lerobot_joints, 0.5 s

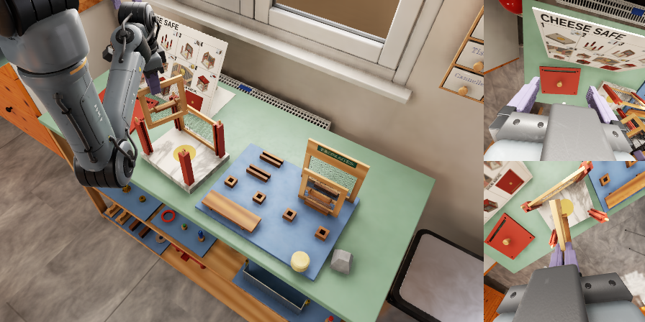R joints -6 4 -29 118 1 -112 54, 336 -82 324, 0 0 -100, -42 -91 0, 7. L joints 30 -2 11 74 -29 -106 19, 587 259 341, 0 0 -100, 0 -100 0, 94. Torso joints 786. Base. Camera -177 -714 978, 52 34 -79, 55 -84 0
{"right_j1.pos": -5.6, "right_j2.pos": 3.6, "right_j3.pos": -29.4, "right_j4.pos": 118.3, "right_j5.pos": 0.8, "right_j6.pos": -111.9, "right_j7.pos": 53.9, "right_grip.pos": 7, "left_j1.pos": 30.3, "left_j2.pos": -2.3, "left_j3.pos": 10.8, "left_j4.pos": 74.3, "left_j5.pos": -28.6, "left_j6.pos": -105.6, "left_j7.pos": 19.4, "left_grip.pos": 100, "t1.pos": 786.0, "forward.pos": 0.0, "left.pos": 0.0, "turn_left.pos": 0.0}

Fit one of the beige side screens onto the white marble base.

{"right_j1.pos": -1.2, "right_j2.pos": -0.6, "right_j3.pos": -31.4, "right_j4.pos": 112.4, "right_j5.pos": -3.7, "right_j6.pos": -111.7, "right_j7.pos": 44.2, "right_grip.pos": 0, "left_j1.pos": 30.3, "left_j2.pos": -2.3, "left_j3.pos": 10.8, "left_j4.pos": 74.3, "left_j5.pos": -28.6, "left_j6.pos": -105.6, "left_j7.pos": 19.4, "left_grip.pos": 100, "t1.pos": 786.0, "forward.pos": 0.0, "left.pos": 0.2, "turn_left.pos": 0.0}
